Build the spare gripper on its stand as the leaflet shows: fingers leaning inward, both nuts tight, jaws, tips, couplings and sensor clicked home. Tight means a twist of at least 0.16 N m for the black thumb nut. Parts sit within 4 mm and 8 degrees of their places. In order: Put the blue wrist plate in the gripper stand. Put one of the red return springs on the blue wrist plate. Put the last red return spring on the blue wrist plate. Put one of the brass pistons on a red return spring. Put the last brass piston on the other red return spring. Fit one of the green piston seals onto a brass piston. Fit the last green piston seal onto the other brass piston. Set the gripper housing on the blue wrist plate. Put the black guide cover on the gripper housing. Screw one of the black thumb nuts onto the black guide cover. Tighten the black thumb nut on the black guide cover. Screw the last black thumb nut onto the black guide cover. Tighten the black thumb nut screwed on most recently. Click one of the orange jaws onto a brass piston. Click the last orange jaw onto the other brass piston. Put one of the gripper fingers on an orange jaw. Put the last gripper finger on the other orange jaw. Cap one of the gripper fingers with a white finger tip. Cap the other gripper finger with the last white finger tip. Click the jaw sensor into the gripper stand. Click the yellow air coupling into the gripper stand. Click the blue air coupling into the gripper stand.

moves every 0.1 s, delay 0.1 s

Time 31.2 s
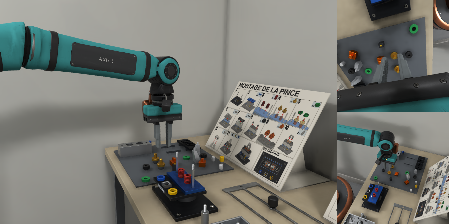C511 R496569455501600499407500463023

R497509506
hold
R499499500501499500500
R499499499
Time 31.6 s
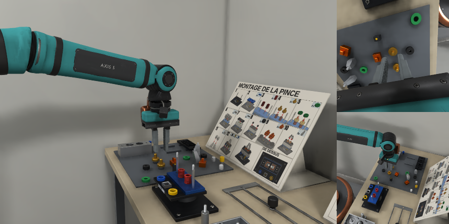C511 R495574459500600499407500463023

hold
hold
R500511499
R500523499
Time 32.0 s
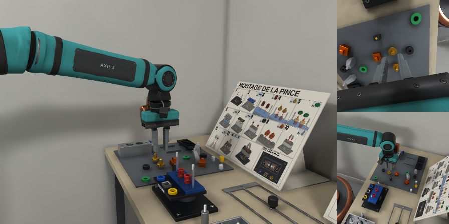C511 R495574459500600500407500462023

R499528499
R499524499
R499514499
hold
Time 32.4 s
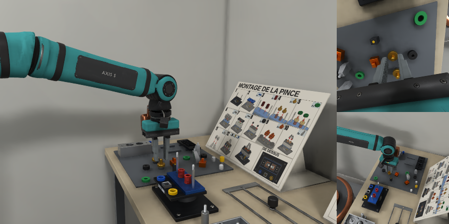C511 R495582459500600500407500462023

hold
hold
R499499500500500500477
hold
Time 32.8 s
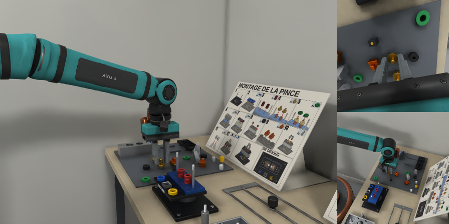C511 R495584459500600500407500462022

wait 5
R500499499
hold
R500499498
hold
hold
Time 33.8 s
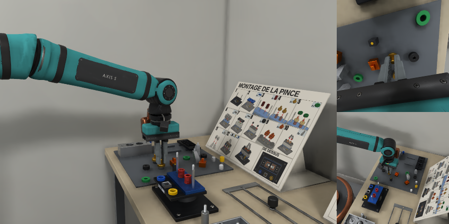C511 R495584459500600500407500462008

hold
R500492499
R500484497
R503472489
R507462478
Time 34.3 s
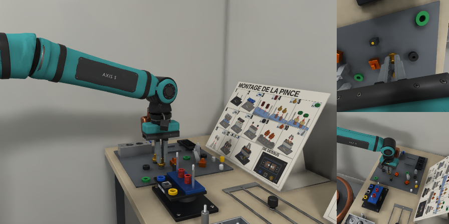C511 R495583459500600500407500462008

R510455467
R513451460
R514451456
R515450454500501500500
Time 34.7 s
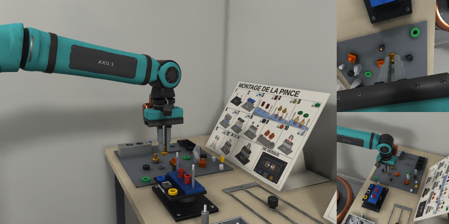C511 R498568450500600500407500462008

R515451452
R516454451
R517466447
R517483446
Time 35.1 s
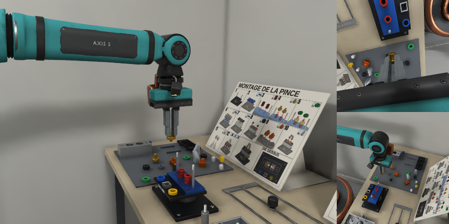C511 R504552434500600501407501463008

R514512454
R510536467
R505545482
R502539492
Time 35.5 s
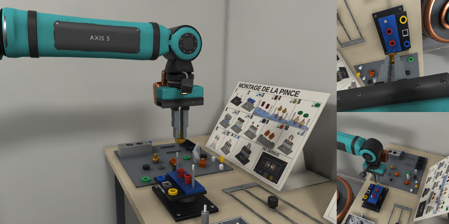C511 R509553418500600501407500463008

R500525497
R499514499
R499506500
R499502500
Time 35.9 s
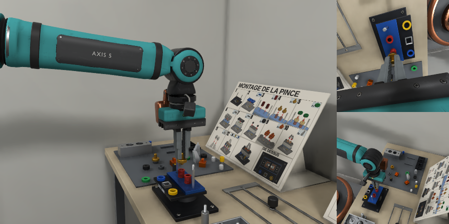C511 R509564416500600500407500463008

hold
R499500500
hold
hold
hold
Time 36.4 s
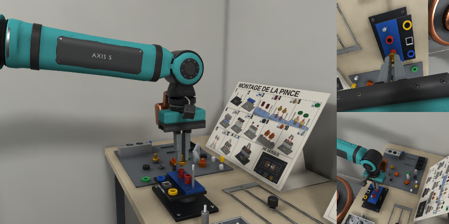C511 R509565416500600500407500463008

hold
R499503500
R499508500500499500500
R499511500
R498511500
hold
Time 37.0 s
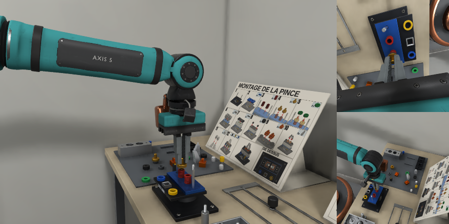C511 R509567416500600500407500462008

R499502500
hold
hold
R499500500500500500514
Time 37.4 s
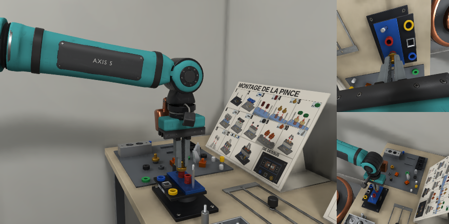C511 R509569416500600500407500462008

R499500500500500500509
hold
hold
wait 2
R499487499
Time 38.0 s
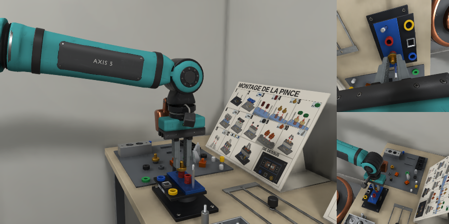C511 R509569416500600500407500462017

R498475501
R496461508
R492455518500500500505
R488464534
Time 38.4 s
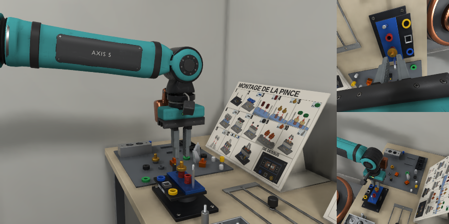C511 R509561418500600500407500462017

R483479547
R480498555
R478510557
R478518557
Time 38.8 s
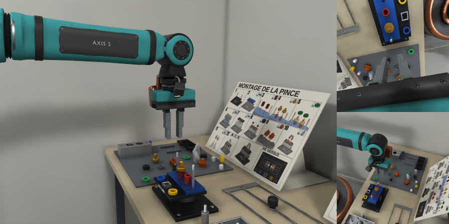C511 R504554433500600500407500462022

R478523556
R479525556
R479527555
R480527554
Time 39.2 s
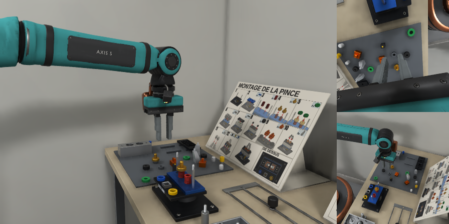C511 R497562453500600500407500462022

R481527551
R484525541
R488521528
R493514514
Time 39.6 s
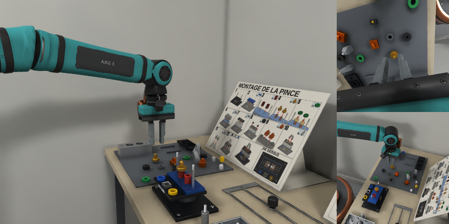C511 R491571469500600500407500462022

hold
R499501501
hold
hold
R500511500
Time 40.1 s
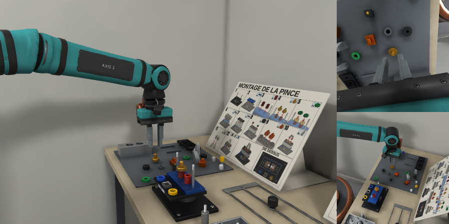C511 R490574472500600500407500462022

R500522500
R499528500
R499524499
R499514499
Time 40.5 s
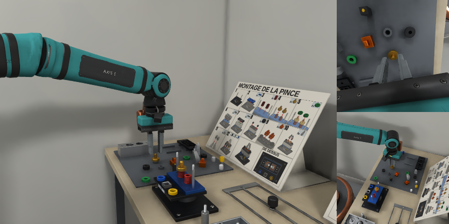C511 R490581472500600500407500462022

hold
hold
hold
R499499499500500500477
hold
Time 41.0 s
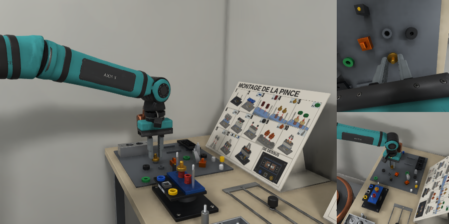C511 R490584472500600500407500462022

hold
hold
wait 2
R500492499
R500484498
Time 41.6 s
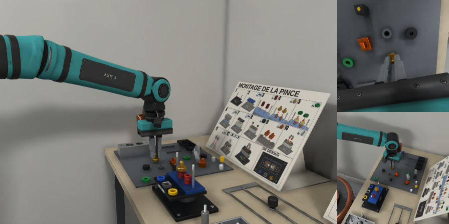C511 R490584472500600500407500462008

R502470493
R504461485
R509455472
R514456460
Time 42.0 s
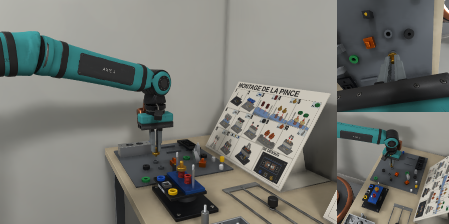C511 R490576470500600500407500462008

R518461450
R519466444
R520472441
R521477439
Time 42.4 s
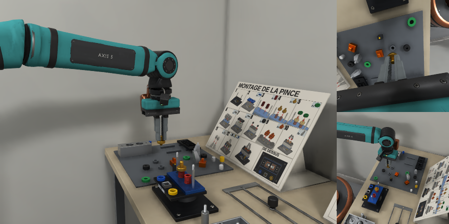C511 R496562455500600501407500462008

R522480438
R522483437
R522488436
R522493436
